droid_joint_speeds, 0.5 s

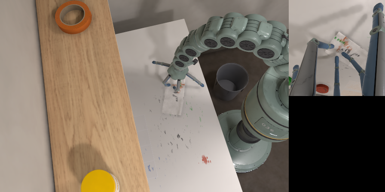R joints 79 19 0 23 2 8 -87, 131 -491 24, 4 -9 -99, 100 9 3, 35, tips 0 -25 190, 138 -45 166, 14 19 190, -14 19 190, -137 -45 166. Torso joints 294. Camera 648 -246 1341, -27 -24 -93, -53 84 -6

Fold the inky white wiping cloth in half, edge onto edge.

[0.00, 0.02, 0.00, -0.01, -0.01, -0.01, 0.00, 0.80, 0.000, 0.011, -0.003, -0.003, 0.001, 0.002, -0.004, -0.007, -0.002, 0.005, -0.009, -0.003, 0.003, 0.001, 0.003, 0.000]
